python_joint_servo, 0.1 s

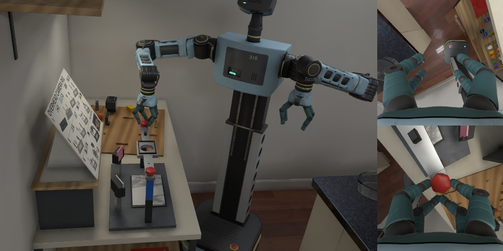R joints 66 68 -71 109 -100 90 -59, 445 -304 251, 0 0 -100, 16 -99 0, 29, tips 19 -22 130, 19 24 131, -19 4 131, -19 -5 131. L joints 82 79 -62 127 -79 107 -41, 361 300 400, 0 0 -100, 0 -100 0, 60, tips 19 38 131, 19 -38 131, -19 -37 131, -19 38 131. Torso joints 834. Base. Camera 1647 449 978, -81 -37 -46, -45 89 9
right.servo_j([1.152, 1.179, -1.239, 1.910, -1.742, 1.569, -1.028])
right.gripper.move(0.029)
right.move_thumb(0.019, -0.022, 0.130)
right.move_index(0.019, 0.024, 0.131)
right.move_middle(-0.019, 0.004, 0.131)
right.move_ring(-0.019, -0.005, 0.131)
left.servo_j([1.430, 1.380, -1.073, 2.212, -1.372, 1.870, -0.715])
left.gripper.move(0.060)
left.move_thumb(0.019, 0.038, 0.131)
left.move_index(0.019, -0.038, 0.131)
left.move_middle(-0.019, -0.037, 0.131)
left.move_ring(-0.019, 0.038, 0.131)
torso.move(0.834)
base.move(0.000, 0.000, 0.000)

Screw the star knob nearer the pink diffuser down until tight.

right.servo_j([1.217, 1.181, -1.299, 1.916, -1.716, 1.561, -0.789])
right.gripper.move(0.015)
right.move_thumb(0.019, 0.007, 0.115)
right.move_index(0.019, -0.021, 0.103)
right.move_middle(-0.019, -0.037, 0.094)
right.move_ring(-0.019, 0.035, 0.095)
left.servo_j([1.440, 1.373, -1.066, 2.206, -1.362, 1.884, -0.711])
left.move_thumb(0.019, 0.039, 0.131)
left.move_index(0.019, -0.037, 0.131)
left.move_middle(-0.019, -0.038, 0.131)
torso.move(0.829)
